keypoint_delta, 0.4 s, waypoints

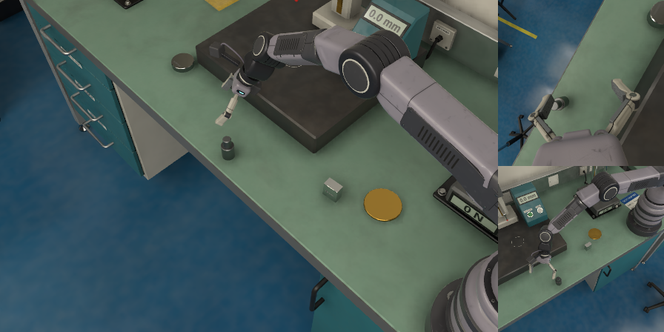R -94 861 790, -56 83 6, 10 0 100, 92. Camera 955, -3 81 59, 100 4 0

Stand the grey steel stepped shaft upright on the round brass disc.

R523499450504498490499505490
